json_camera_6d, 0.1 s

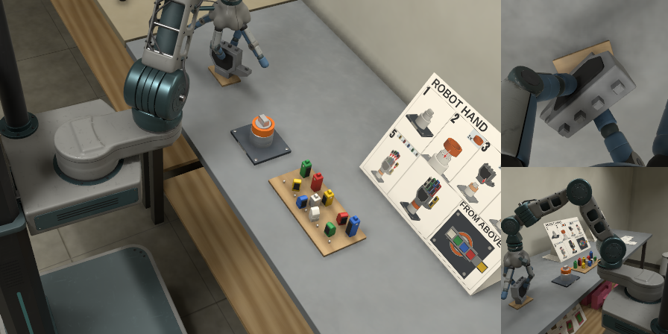R -64 -325 1790, -9 67 74, 58 -57 59, 29, tips 0 -24 158, 124 0 138, 0 24 158, -124 0 138. Base. Camera 2044, 9 -67 -73
{"arm": {"position": [-0.064, -0.325, 1.790], "rotation": [-0.810, -0.477, 0.341, 0.580, -0.566, 0.585], "gripper": 0.029, "thumb": [0.000, -0.024, 0.158], "index": [0.124, 0.000, 0.138], "middle": [0.000, 0.024, 0.158], "ring": [-0.124, 0.000, 0.138]}, "base": [0.000, 0.000, 0.000]}

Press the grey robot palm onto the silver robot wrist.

{"arm": {"position": [-0.061, -0.327, 1.782], "rotation": [-0.805, -0.482, 0.347, 0.587, -0.562, 0.582], "gripper": 0.012, "thumb": [0.000, -0.006, 0.148], "index": [0.119, 0.000, 0.142], "middle": [0.000, 0.000, 0.144], "ring": [-0.121, 0.000, 0.141]}, "base": [0.000, 0.000, 0.000]}
